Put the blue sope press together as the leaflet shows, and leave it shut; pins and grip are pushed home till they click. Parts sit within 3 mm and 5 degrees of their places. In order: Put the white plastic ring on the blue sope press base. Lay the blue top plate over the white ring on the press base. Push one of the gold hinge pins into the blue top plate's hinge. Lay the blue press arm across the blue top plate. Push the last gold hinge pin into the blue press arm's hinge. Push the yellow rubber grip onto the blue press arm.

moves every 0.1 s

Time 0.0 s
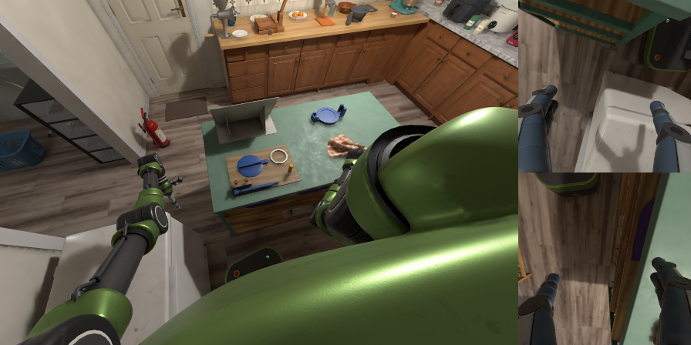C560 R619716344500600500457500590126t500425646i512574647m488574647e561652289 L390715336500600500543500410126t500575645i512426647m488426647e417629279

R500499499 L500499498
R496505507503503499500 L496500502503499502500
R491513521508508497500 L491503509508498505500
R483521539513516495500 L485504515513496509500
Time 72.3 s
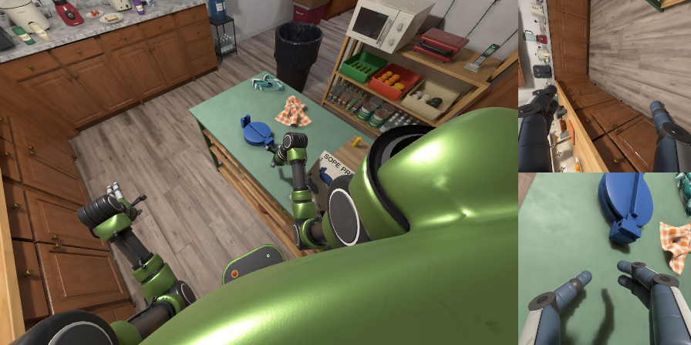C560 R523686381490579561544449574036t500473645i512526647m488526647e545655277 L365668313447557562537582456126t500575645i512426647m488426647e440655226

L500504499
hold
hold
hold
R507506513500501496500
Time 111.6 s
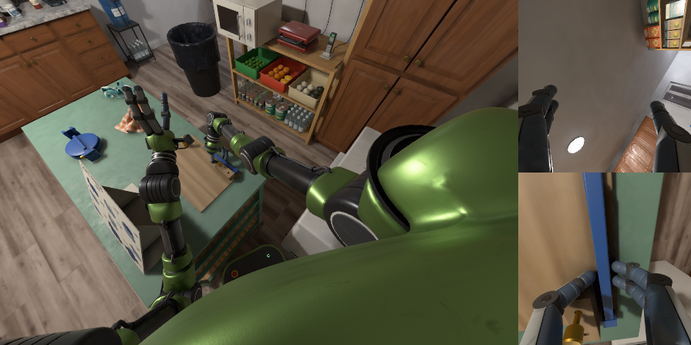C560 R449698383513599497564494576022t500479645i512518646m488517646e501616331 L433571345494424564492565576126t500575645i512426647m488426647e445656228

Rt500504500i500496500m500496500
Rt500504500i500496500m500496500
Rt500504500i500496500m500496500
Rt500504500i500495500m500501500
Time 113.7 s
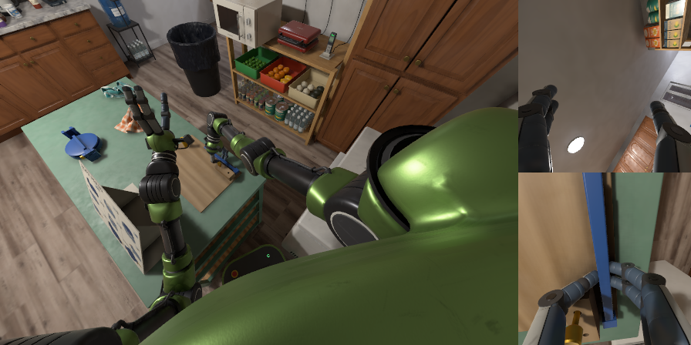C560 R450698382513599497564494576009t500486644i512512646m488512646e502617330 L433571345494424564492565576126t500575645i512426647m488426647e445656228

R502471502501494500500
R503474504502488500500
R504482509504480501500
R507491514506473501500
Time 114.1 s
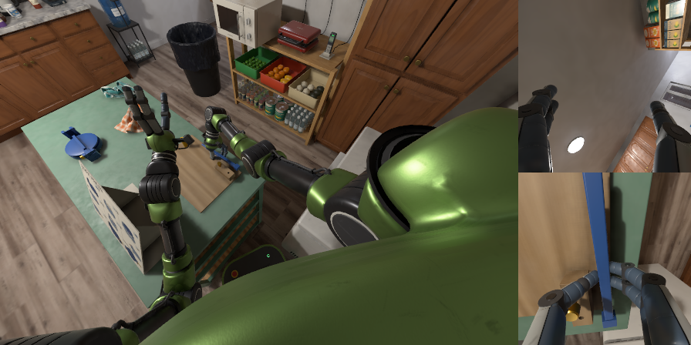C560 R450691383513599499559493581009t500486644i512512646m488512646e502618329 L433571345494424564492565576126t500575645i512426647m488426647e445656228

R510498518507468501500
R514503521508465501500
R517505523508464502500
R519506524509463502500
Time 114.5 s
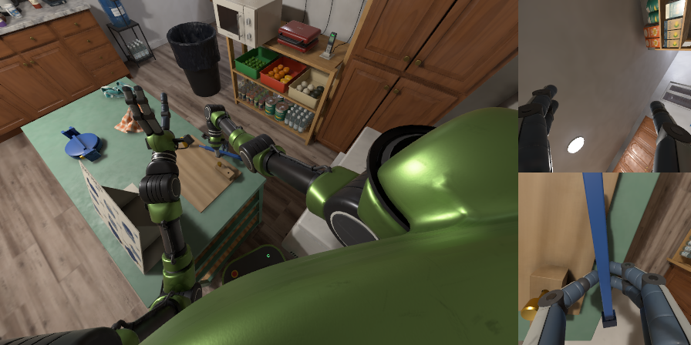C560 R453691390510599510530487595009t500486644i512512646m488512646e501614331 L433571345494424564492565576126t500575645i512426647m488426647e446656228

R521506524508463501500
R522505524508463501500
R523502524508463500500
R524500524507462499500
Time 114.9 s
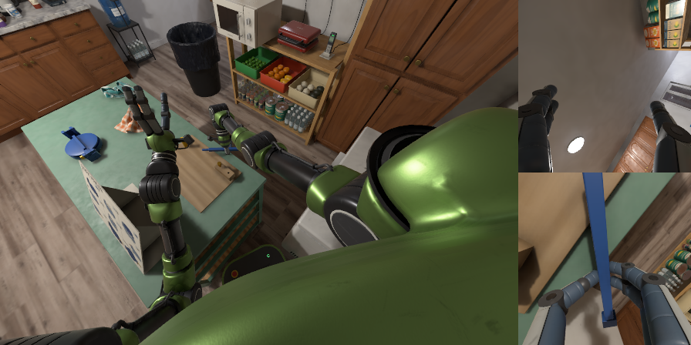C560 R460694399501597522487478597009t500486644i512512646m488512646e503613333 L433571345494424564492565576126t500575645i512426647m488426647e445656228

R525496523506462497500
R525493522504462495500
R525489522503463493500
R525485521502463492500
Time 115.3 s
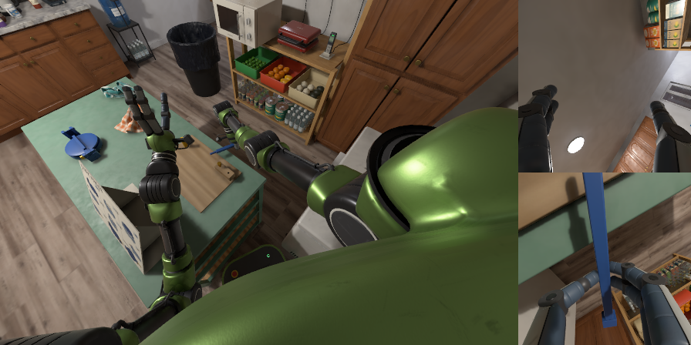C560 R467693407494596527449474582009t500486644i512512646m488512646e505613335 L433571345494424564492565576126t500575645i512426647m488426647e445656228

R524479521500463492500
R524474521499463492500
R523467522497463491500
R523461523497463491500t500525487i500477488m500477489
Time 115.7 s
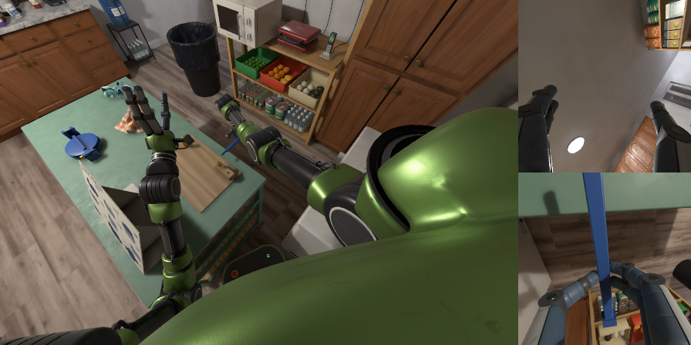C560 R473688413492597524423479560009t500486644i512512646m488512646e506611337 L433571345494424564492565576126t500575645i512426647m488426647e445656227

R522453524496463492500
R523448524496463492500
R523440523496463493500
R524433522497463494500
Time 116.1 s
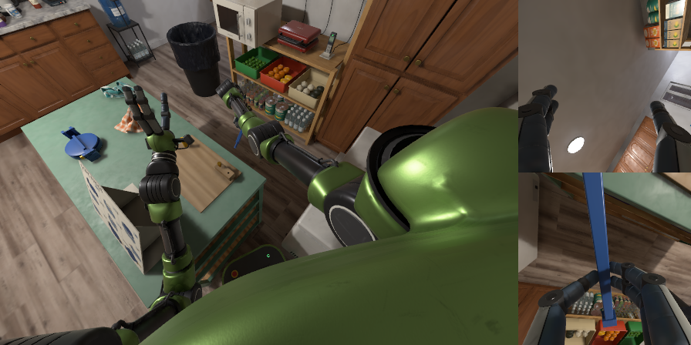C560 R480675421492598517404488526009t500486644i512512646m488512646e508607340 L433571344494424564492565576126t500575645i512426647m488426647e445656227

R524426519497463495500
R525421517498463496500
R525417513499464497500
R525416510500465498500
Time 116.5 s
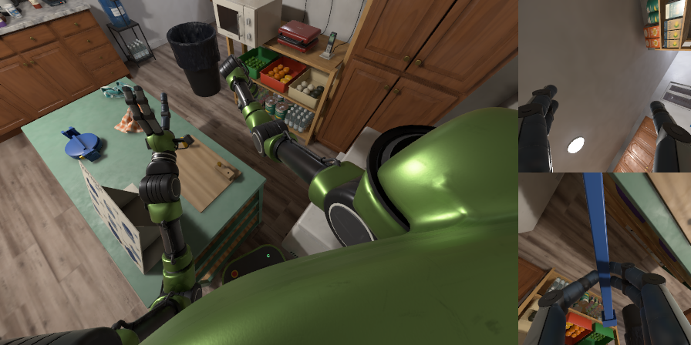C560 R488650428491599510402493482009t500486644i512512646m488512646e511607342 L433571344494424564492565576126t500575645i512426647m488426647e445656227

R524419507500467499500
R523425504500470499500
R520434502501473500500
R518442501501477500500
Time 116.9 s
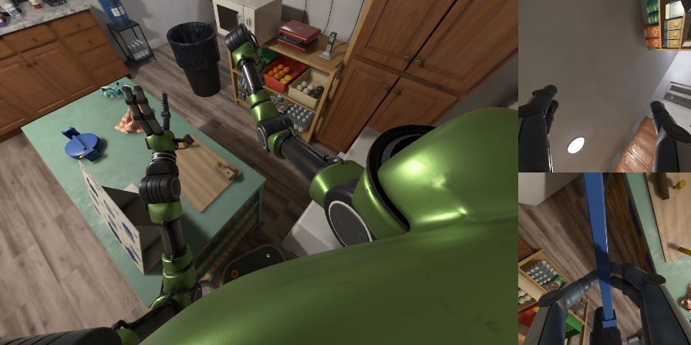C560 R495627431489599507413494451009t500486644i512512646m488512646e515605344 L433571344494424564492565576126t500575645i512426647m488426647e445656227

R514452500501481500500
R511462499501485500500
R507475499
hold
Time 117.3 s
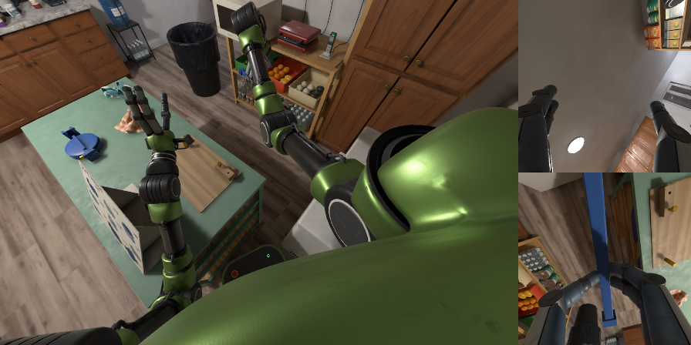C560 R498614431488599505423494436009t500486644i512512646m488512646e517603347 L433571345494424564492565576126t500575645i512426647m488426647e445656227

R501493498500498500500
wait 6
R499498498
hold
hold
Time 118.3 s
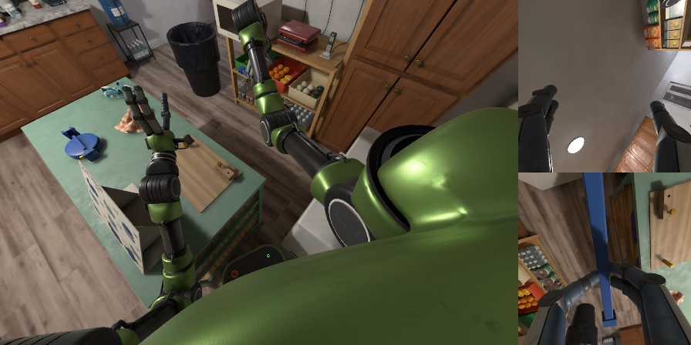C560 R498613431488599505424494435009t500486644i512512646m488512646e517602347 L433571344494424564492565576126t500575645i512426647m488426647e445656227

B499502500
B495509500
B489518501
B483528502
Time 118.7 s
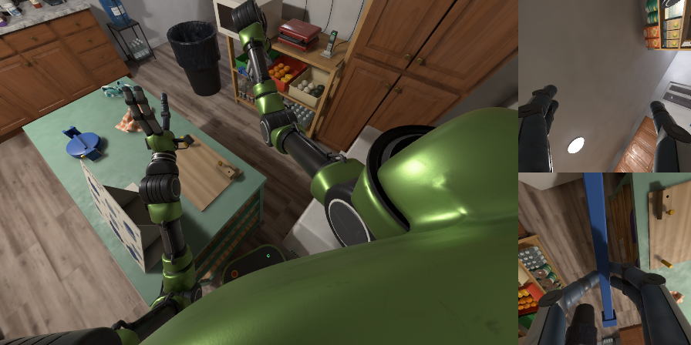C561 R498614430487599505424493435009t500486644i512512646m488512646e515602344 L433571344494424565492565576126t500575645i512426647m488426647e443656224

B477537502
B472546502
B469552502
B466556503
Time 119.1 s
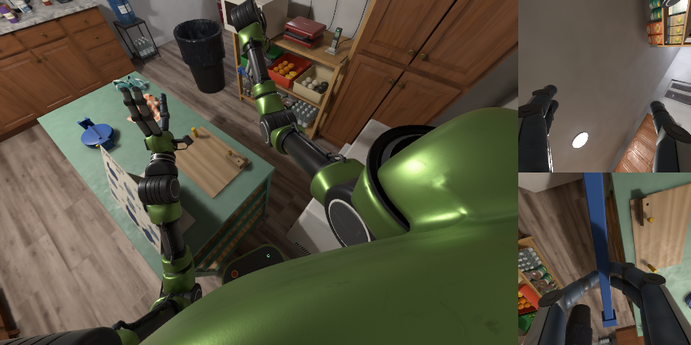C560 R498613430488599505425494435009t500486644i512512646m488512646e514602343 L433571344494424564492565576126t500575645i512426647m488426647e443656223

B464558503
B464559503
B465559503
Rt500524488i500476488 B466556503
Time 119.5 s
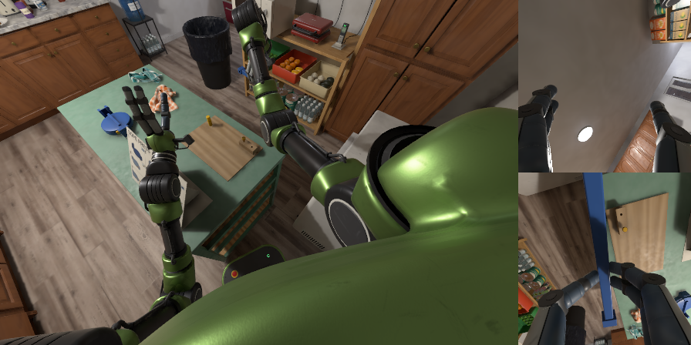C560 R498613431488599505424494435009t500486644i512512646m488512646e517602347 L433571344494424564492565576126t500575645i512426647m488426647e445656227

B468552503
B472546502
B476540502
B482531501
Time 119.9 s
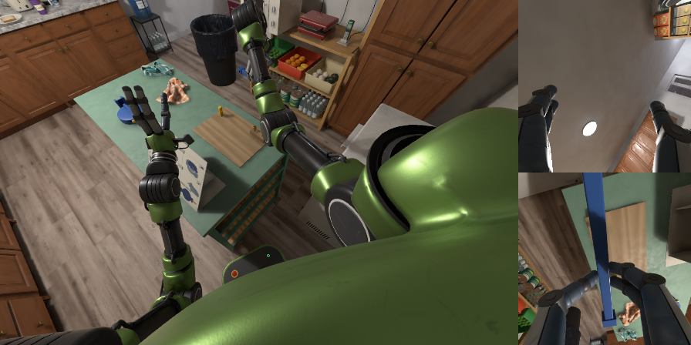C560 R499613431488599505424494435009t500486644i512512646m488512646e518602348 L433571345494424564492564576126t500575645i512426647m488426647e446656229

B487521501
B494511500
B498506500
B501509500
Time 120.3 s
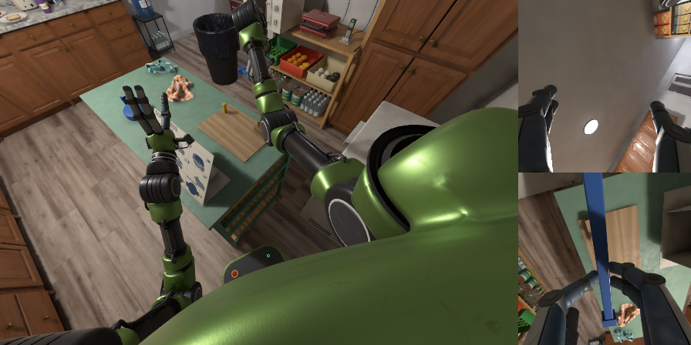C560 R499613432488599505424494435009t500486644i512512646m488512646e517602348 L433571345494424564492565576126t500575645i512426647m488426647e446656229

B502518501
B503529501
B503539501
B503548501
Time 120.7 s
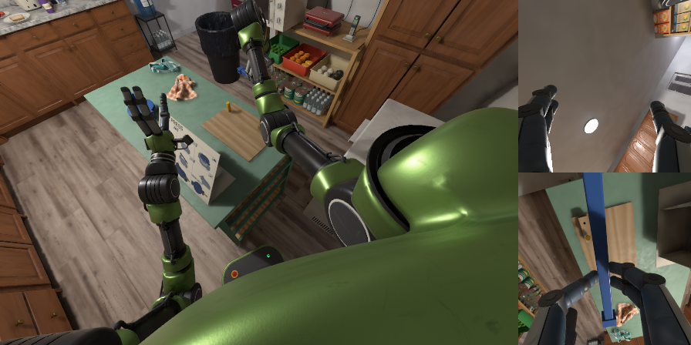C560 R497614430487599505425494435009t500485644i512512646m488512646e514602346 L432571344494424564492565576126t500575645i512426647m488426647e443656226

B504555501
B505560501
B506565501
B506568501
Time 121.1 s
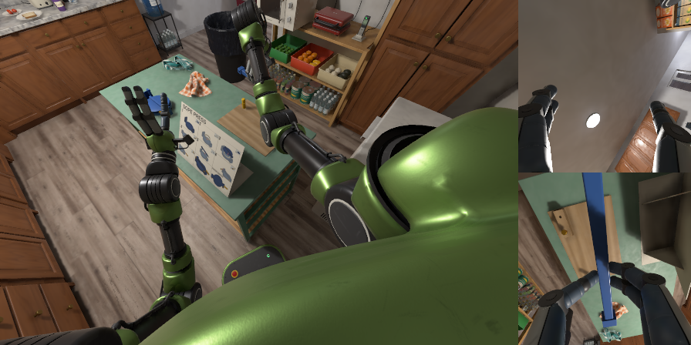C560 R498614431488599505424494435009t500486644i512512646m488512646e516602347 L433571345494424564492565576126t500575645i512426647m488426647e445656227

B506571501
B506572502
B506572502
B505569502
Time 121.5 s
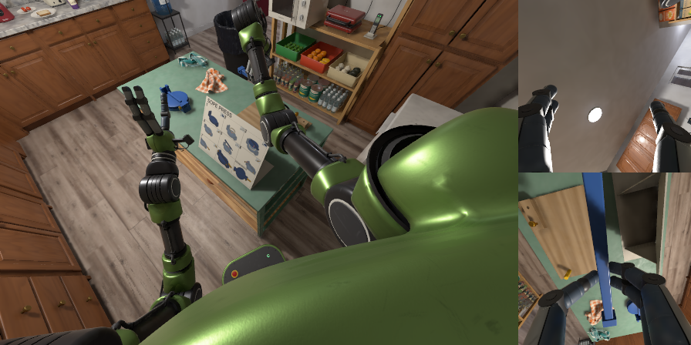C560 R498613431488599505424494435009t500486644i512512646m488512646e517602347 L433571344494424564492565576126t500575645i512426647m488426647e445656227

B505566501
B505561501
B505555501
B504547501
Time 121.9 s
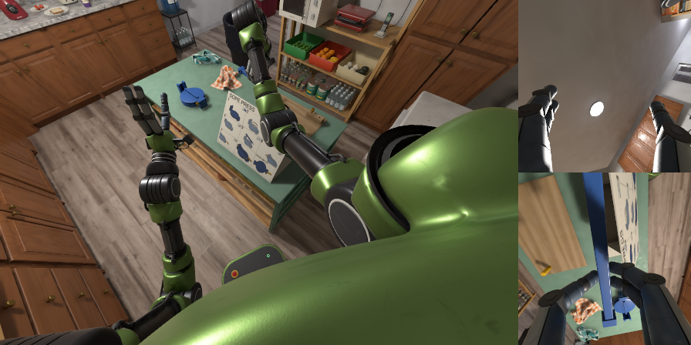C560 R499613431488599505424494435009t500486644i512512646m488512646e518602347 L434571345494424564492565576126t500575645i512426647m488426647e446656228

B503539501
B502531501
B501521501
B501511500
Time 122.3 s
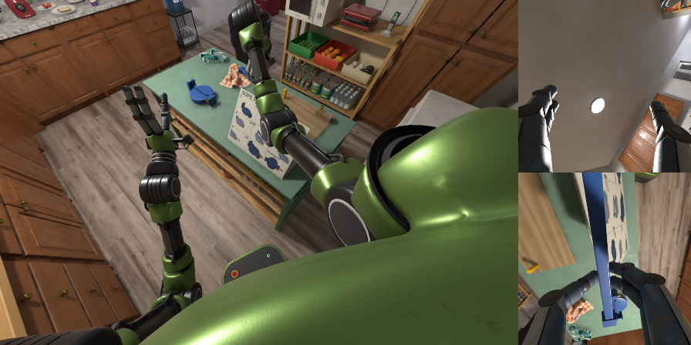C560 R499613431488599505424494435009t500486644i512512646m488512646e518602347 L434571345494424564492565576126t500575645i512426647m488426647e447656228

B502503500
B506501501
B512501502
B518503503
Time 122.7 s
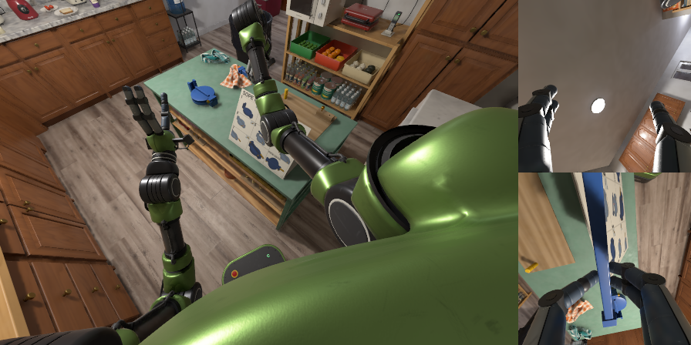C560 R498613431487599505424494435009t500486644i512512646m488512646e515602348 L433571345494424564492565576126t500575645i512426647m488426647e444656228

B524504504
B530505505
B536506506
B540507507
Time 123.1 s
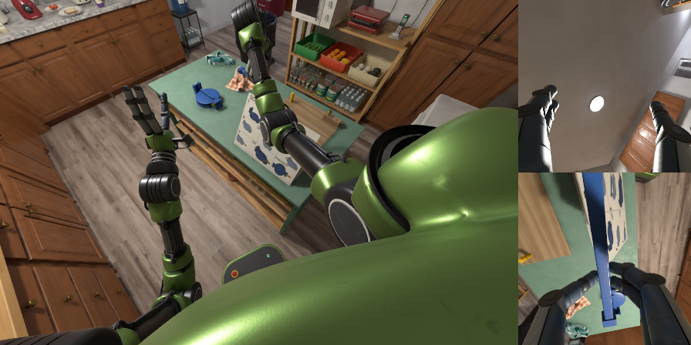C560 R498613432488599505425494435009t500486644i512512646m488512646e515602349 L433571345494424564492565576126t500575645i512426647m488426647e444656230

B544507507
B548507508
B551508509
B554509509
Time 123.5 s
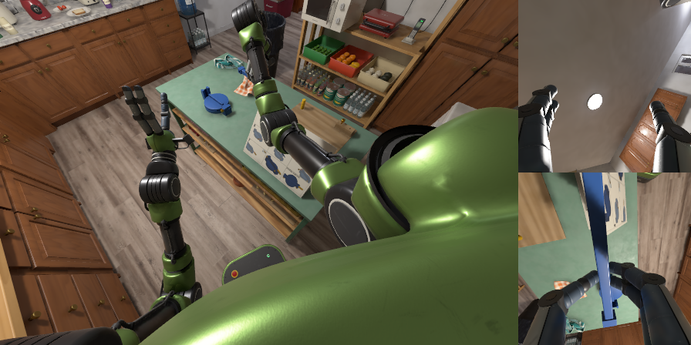C560 R498613431488599505424494435009t500486644i512512646m488512646e514602350 L433571345494424564492565576126t500575645i512426647m488426647e443656230

B556509509
B558509510
B558510510
B559510510
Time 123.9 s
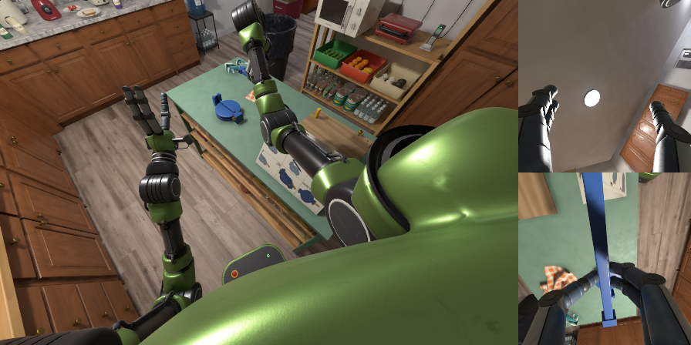C560 R498614431488599505424494435009t500486644i512512646m488512646e515602349 L433571345494424564492565576126t500575645i512426647m488426647e443656230

B558510510
B557509510
B555509509
B552508508
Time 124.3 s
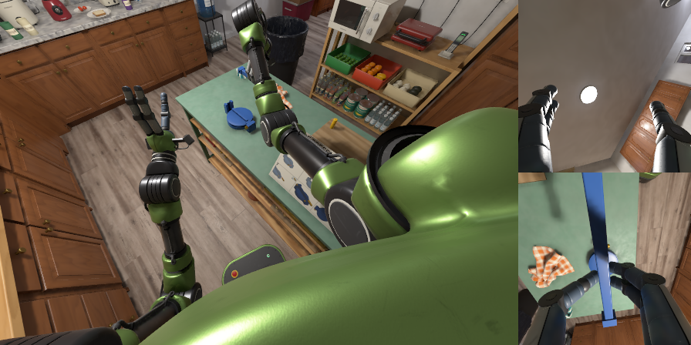C560 R498614431488599505424494435009t500486644i512512646m488512646e517602347 L433571344494424564492565576126t500575645i512426647m488426647e446656227

B549508508
B545507508
B541507507
Rt500524489i500476487m500476488 B537506506
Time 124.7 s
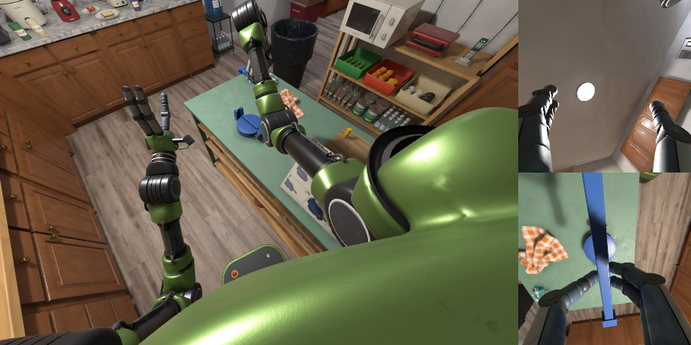C560 R499614431488599505424494435009t500486644i512512646m488512646e516602348 L434571344494424564492565576126t500575645i512426647m488426647e444656228

B532505505
B526504505
B520503504
B514502502
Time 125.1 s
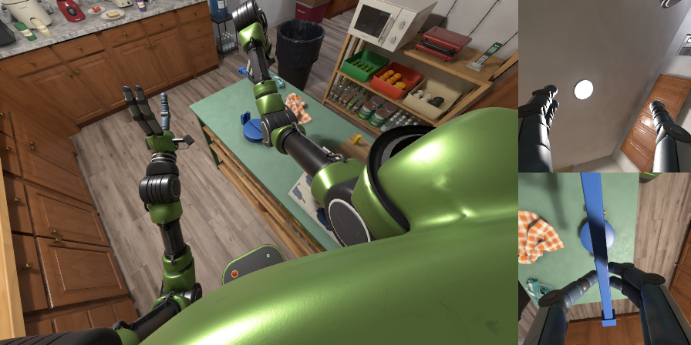C560 R499614430488599505424494435009t500485645i512511646m488511646e517602347 L434571344494424564492565576126t500575645i512426647m488426647e445656227

B508501501
hold
hold
hold
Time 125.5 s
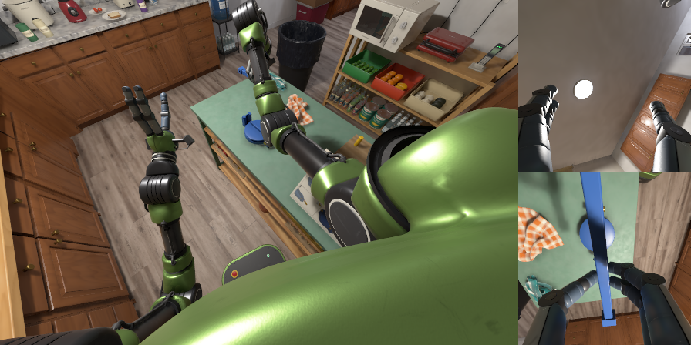C560 R499613431488599505424494435009t500485645i512511646m488511646e517602346 L434571344494424564492565576126t500575645i512426647m488426647e445656227

hold
hold
R500509500
R500520500
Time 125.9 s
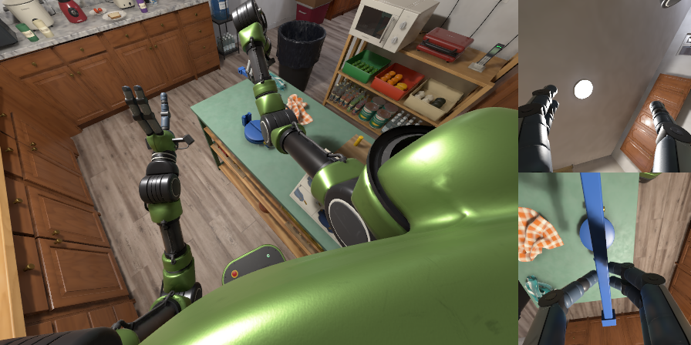C560 R498614431488599505424494435009t500485645i512511646m488511646e517602347 L433571345494424564492565576126t500575645i512426647m488426647e445656227

R501536500
R502548502
R502558502501501500500t500525487i500477488m500478489
R502564503
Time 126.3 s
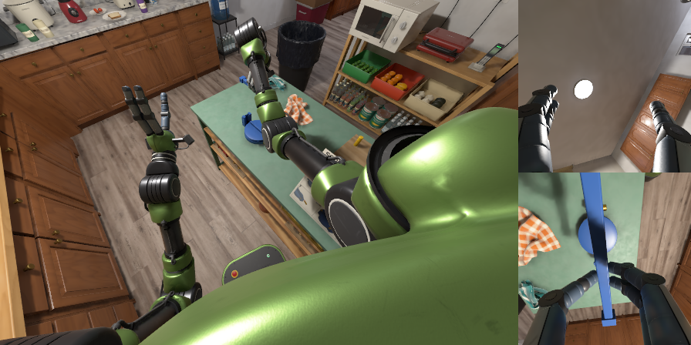C560 R499625432488599505424494435009t500485645i512511645m488511646e518608344 L433571344494424564492565576126t500575645i512426647m488426647e445656227

R502567502
R502567502
R503566501500500500500
R503564500
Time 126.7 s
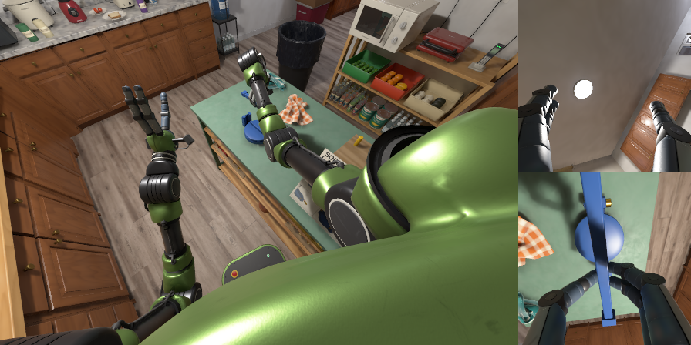C560 R499646433488599505424494435009t500485645i512511646m488511646e520615340 L433571345494424564492565576126t500575645i512426647m488426647e445656227

R503561499500500501500
R502556499500501502500
R502549498
R501541498500501502500
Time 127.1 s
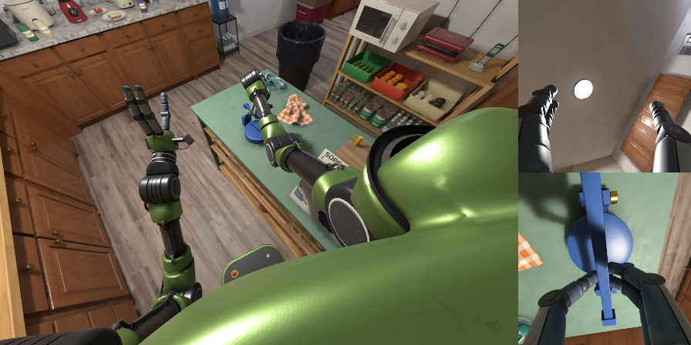C560 R500667434487599505424493436009t500485645i512511646m488511646e522619338 L433571345494424564492565576126t500575645i512426647m488426647e445656227

R501533498500500502500
R500526498
R500516498
hold
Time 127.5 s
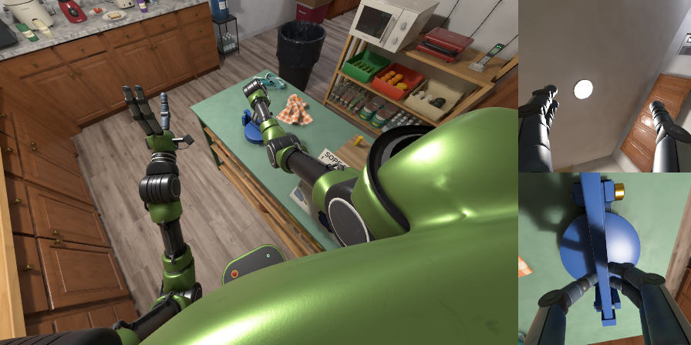C560 R500677434485599504424491436009t500485645i512511646m488511646e522620337 L433571345494424564492565576126t500575645i512426647m488426647e445656227

hold
hold
hold
R499499497502500499500
R499501495503500499500
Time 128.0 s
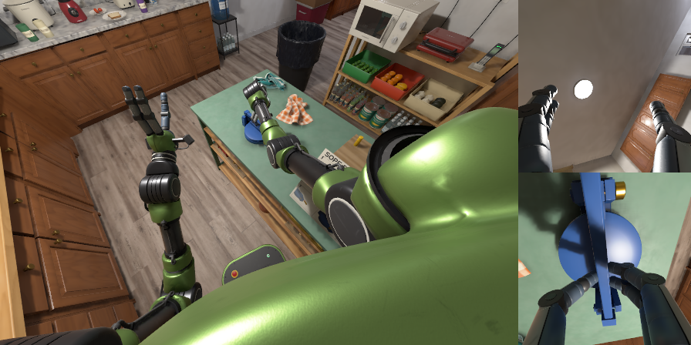C560 R500678434485599505424492436009t500485645i512511645m488511646e522620337 L433571345494424564492565576126t500575645i512426647m488426647e445656227

R499502495
hold
hold
hold
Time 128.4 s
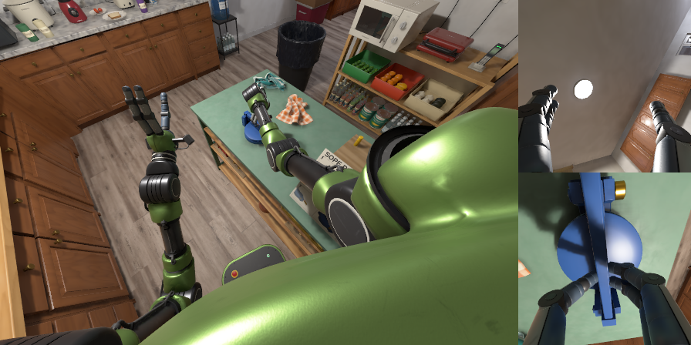C560 R500679433486599507424493436009t500485645i512511646m488511646e522622335 L433571345494424564492565576126t500575645i512426647m488426647e445656227

hold
R500498498501500500500
R500499498
R500500498
R500501499
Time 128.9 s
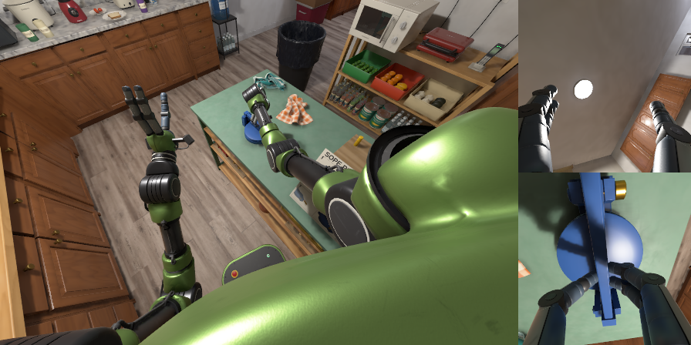C560 R500680433486599507424494435009t500485645i512511646m488511646e522623335 L433571345494424564492565576126t500575645i512426647m488426647e445656227

R500502499
R500502499
hold
hold
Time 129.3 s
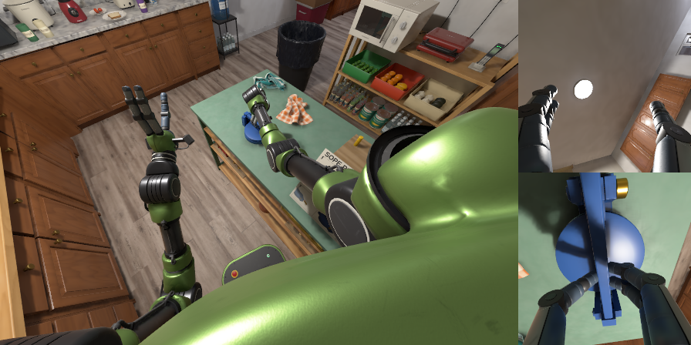C560 R500681433486599507424494435009t500485645i512511646m488511646e522623335 L433571345494424564492565576126t500575645i512426647m488426647e445656227

hold
R500498498
R501500498501500499500
R501502498
R500504498
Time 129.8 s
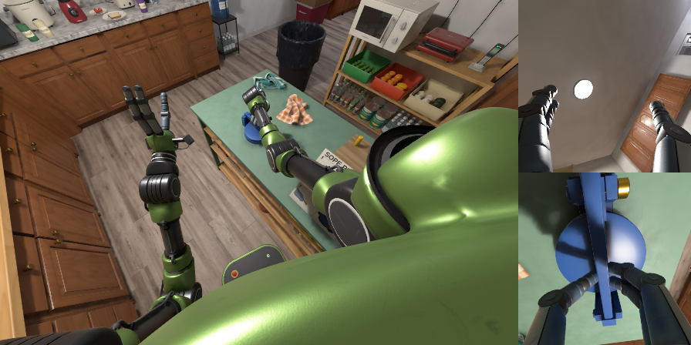C560 R500682433486599508424495435009t500485645i512511646m488511646e522623335 L433571345494424564492565576126t500575645i512426647m488426647e445656227

R500505498
R499505499
R499504499
R499503499
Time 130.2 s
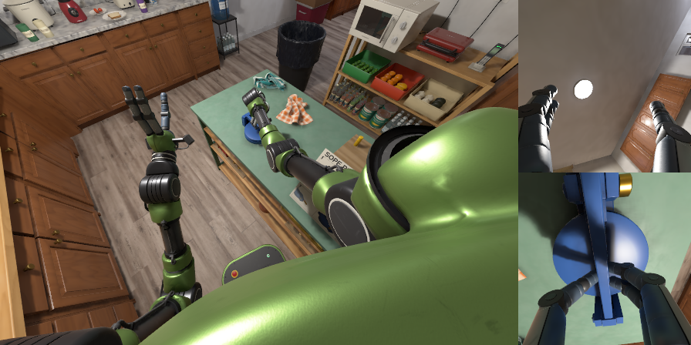C560 R500684433487599508424495435009t500485645i512511646m488511646e522623335 L433571345494424564492565576126t500575645i512426647m488426647e445656227

R500502499
R500502499
R500502499
hold
